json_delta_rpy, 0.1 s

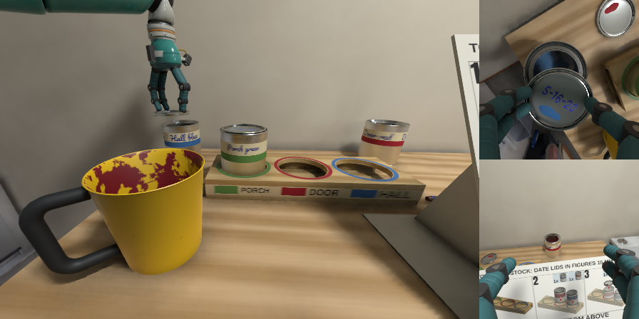R 498 -276 362, 88 33 -34, 35 -94 1, 112, tips 0 -65 145, 12 64 146, -12 64 147. L 537 433 170, 0 -1 -100, -10 -100 1, 67, tips 0 41 145, 12 -43 147, -12 -44 147. Base. Head 28 22. Camera 190 44 214, 82 44 -37, 47 -88 0

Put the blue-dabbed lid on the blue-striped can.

{"left": {"position": {"x": 0.3, "y": 0.3, "z": -0.6}, "grip": 0.41}}
